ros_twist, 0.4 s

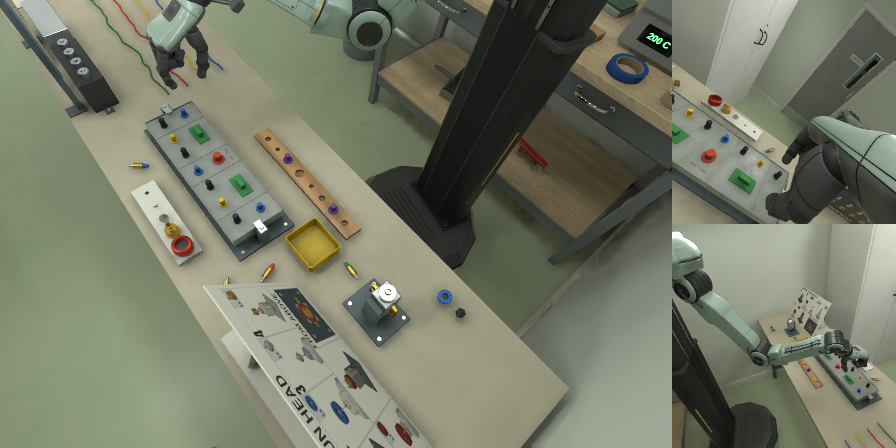R 718 -211 198, 7 1 -100, 98 21 7, 31, tips 19 21 148, 20 91 150, 8 52 89, -13 48 80. Camera 744 554 799, -24 -41 -88, -90 44 4

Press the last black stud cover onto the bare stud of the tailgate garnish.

finished: true
